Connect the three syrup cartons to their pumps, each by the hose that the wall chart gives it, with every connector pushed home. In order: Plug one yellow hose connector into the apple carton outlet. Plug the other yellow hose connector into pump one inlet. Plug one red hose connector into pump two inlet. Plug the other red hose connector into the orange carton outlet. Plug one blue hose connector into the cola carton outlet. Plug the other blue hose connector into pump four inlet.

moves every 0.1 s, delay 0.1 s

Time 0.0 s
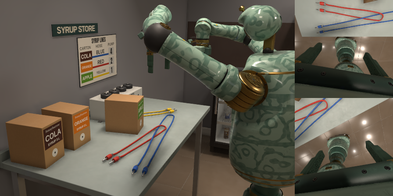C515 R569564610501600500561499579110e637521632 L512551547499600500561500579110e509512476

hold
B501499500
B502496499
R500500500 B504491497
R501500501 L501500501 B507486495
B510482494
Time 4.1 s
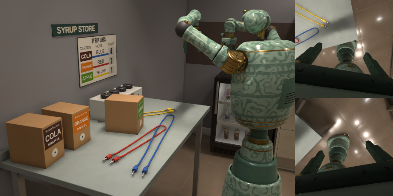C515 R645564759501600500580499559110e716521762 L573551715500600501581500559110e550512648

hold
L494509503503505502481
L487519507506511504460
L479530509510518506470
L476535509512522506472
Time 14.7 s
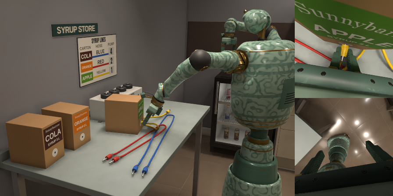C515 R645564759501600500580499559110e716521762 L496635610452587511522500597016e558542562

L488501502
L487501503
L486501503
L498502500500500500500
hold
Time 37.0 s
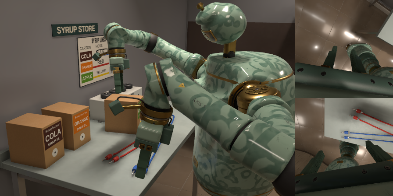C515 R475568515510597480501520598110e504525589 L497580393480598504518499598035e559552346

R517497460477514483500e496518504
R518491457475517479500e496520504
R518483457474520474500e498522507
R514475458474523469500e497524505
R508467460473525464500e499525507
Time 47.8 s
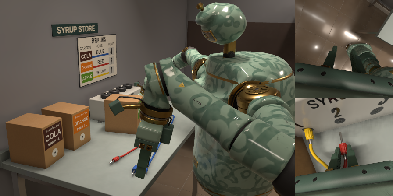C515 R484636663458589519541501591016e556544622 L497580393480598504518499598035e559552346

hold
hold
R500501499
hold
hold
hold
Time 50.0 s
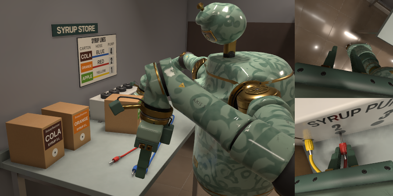C515 R477636667457588519541500591016e553551622 L497580393480598504518499598035e559552346

R494500502
R495500502
R495500502500499501500
R493500503
R492500503
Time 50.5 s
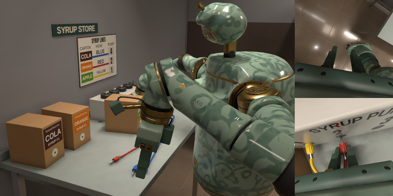C515 R475636668457588519541500591016e551554621 L498580393480598504518499598035e559552346

R492500503
R493500503
R491500503
R489500504
R488500505
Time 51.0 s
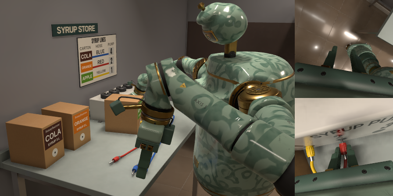C515 R474636669457589519540500592016e550557621 L498580392480598504518499598035e559552346

R487500505
R490500504500500501500
R491500503
R489500504
R488500504
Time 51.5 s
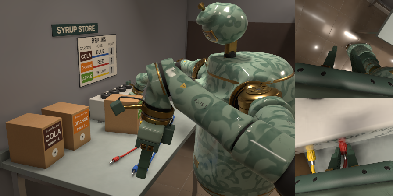C515 R471636670458589518540500592016e547560620 L498580392480598504518499598035e559552346

R488500505
R498502501500500500500
hold
hold
R496502501
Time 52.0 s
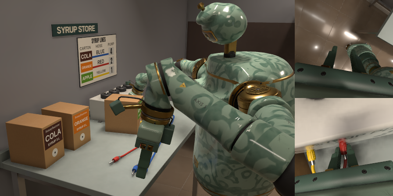C515 R471636670458589518540500592016e547559620 L498580393480598504518499598035e559552346

hold
R499501501500500500500
hold
hold
hold
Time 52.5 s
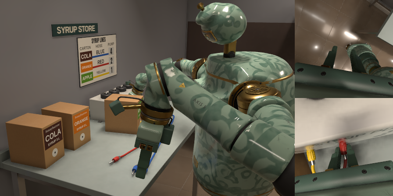C515 R471636670458589518540500592016e548559620 L498580393480598504517499598035e559552346

hold
R500500500
hold
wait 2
R500500501500500500510
hold
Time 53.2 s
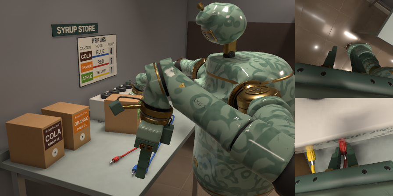C515 R471636670458589518540500592016e548559620 L497580393480598504518499598035e559552346

hold
hold
hold
R499501500
R500497500
R504484499500500500503
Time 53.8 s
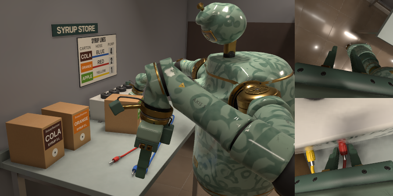C515 R471636670458589518540500592026e547560620 L497580393480598504518499598035e559552346

R508467495500499500505
R510452488500497500500
R510444480500494500500
R508442473499492500500
R506446466499489500504
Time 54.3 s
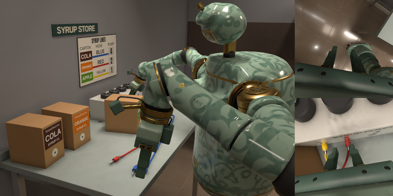C515 R475616664457589517535499594031e556545622 L497580393480598504518499598035e559552346

R504451458499487500500
R502459450500485500500
R500469443500483500500
R498480438499482500500
R496489435499481500500
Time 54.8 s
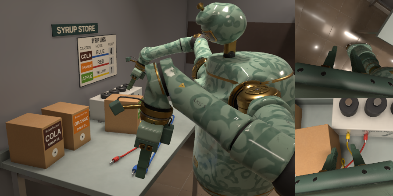C515 R475595640455589506511499599035e567528618 L497580393480598504518499598035e559552346

R495494434499481500500
R495498433499481500500
R495501432499480500500
R496504433499479500500e488515505
R496507433499479500500
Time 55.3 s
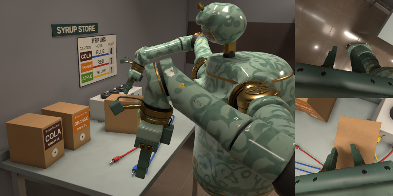C515 R471593606455589490478499597035e566526618 L497580393480598504518499598035e559552346

R497510433499478500500
R498513434499477500500
R499515436499476500500
R499517437499476500500
R499519437499476501500
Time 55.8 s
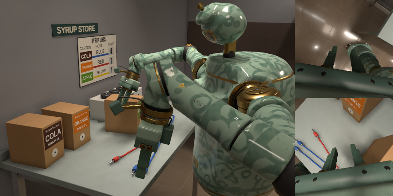C515 R469599573464589473441500581035e555542621 L497580393480598504518499598035e559552346

R499520438500477501500
R500522439500479500500e459562476
R501525440500482500500
R501530444500488500500
R501538451500494500500
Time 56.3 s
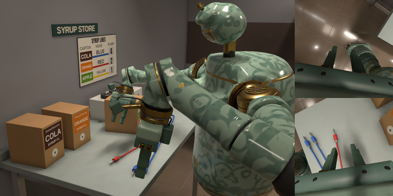C515 R467611541476589461416500553035e534575613 L497580393480598504518500598035e559552346

R501547461499499501500
R502550473499502501497
R502542487
R501528497
R501514501500501500500
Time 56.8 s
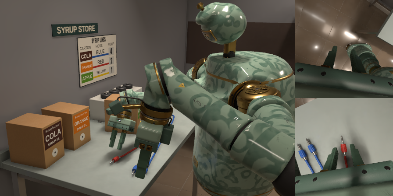C515 R467633526476588460415500552032e528593601 L497580393480598504518499598035e559552346

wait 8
R500499501
hold
hold
hold
R501503499
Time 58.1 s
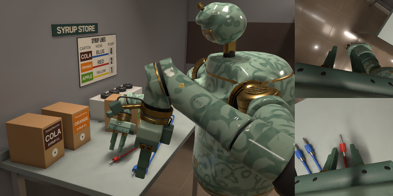C515 R467635526476588460415500553032e529594601 L497580393480598504518499598035e559552346

R502507498500500500497
R502511496
R502513496500501500500
R502515497
R501515499e506510496
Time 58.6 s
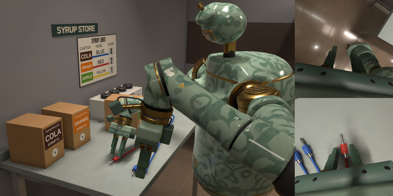C515 R468640525475588460415500553029e530596600 L497580393480598504518499598035e559552346

R501512500
R501509500
R500506500
R500504500
hold
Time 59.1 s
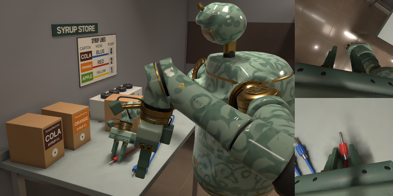C515 R468645525475588460415500553029e532599598 L497580393480598504518499598035e559552346

R500502500500500500500
R500502500500500500471
hold
hold
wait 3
R500489501500501500500
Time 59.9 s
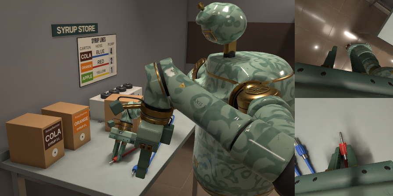C515 R468645525475588460415500553016e532599598 L498580393480598504518499598035e559552346

R498475502500503500500
R493462506500511500500
R489460511500519500500
R486471514500525500500
R485485516499528500500
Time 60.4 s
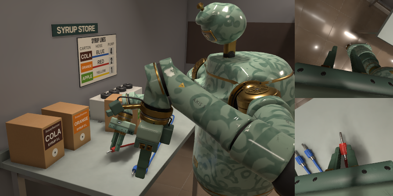C515 R466632527469588465424500565016e529594601 L497580393480598504518499598035e559552346

R484495517499529500500
R484499517500528500500
R485500517500528500500
R485500517500529500500e494507491
R486501518500529500500e493508489
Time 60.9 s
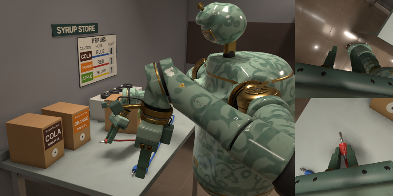C515 R458629536456588483465501594016e527593600 L497580393480598504518499598035e559552346

R486501518500529500500
R486501518500529500500
R484502518500529500500
R479508520500528500500
R474513522500526500500
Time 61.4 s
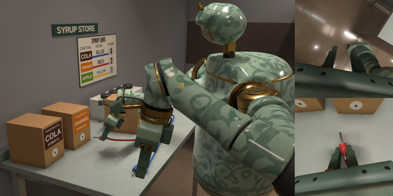C515 R450629546454588507517501599016e523596595 L497580393480598504518499598035e559553346

R475516518500517500500
R480514512500508500500
R489509505
hold
R500499500
